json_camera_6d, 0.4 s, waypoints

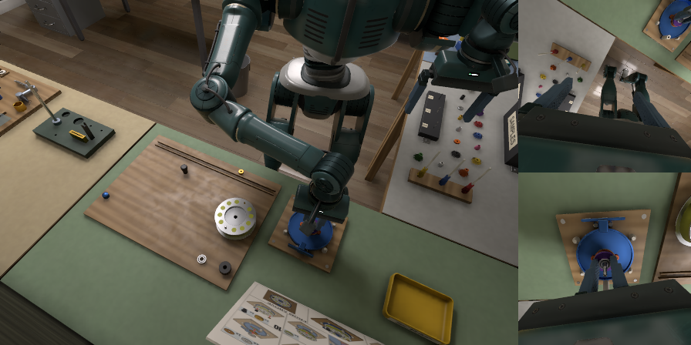R 130 123 688, -2 58 81, -96 -24 14, 21. L 381 -130 602, -2 58 81, -98 -17 10, 110. Base. Camera 681, 2 -58 -81
{"right": {"position": [0.130, 0.123, 0.688], "rotation": [-0.278, 0.778, -0.564, -0.960, -0.238, 0.144], "gripper": 0.021}, "left": {"position": [0.381, -0.130, 0.602], "rotation": [-0.193, 0.794, -0.576, -0.981, -0.169, 0.095], "gripper": 0.110}, "base": [0.000, 0.000, 0.000]}

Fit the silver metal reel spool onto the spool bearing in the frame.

{"right": {"position": [0.130, 0.114, 0.677], "rotation": [-0.278, 0.778, -0.564, -0.960, -0.238, 0.144], "gripper": 0.079}, "left": {"position": [0.381, -0.130, 0.602], "rotation": [-0.193, 0.794, -0.576, -0.981, -0.169, 0.095], "gripper": 0.110}, "base": [0.000, 0.000, 0.000]}
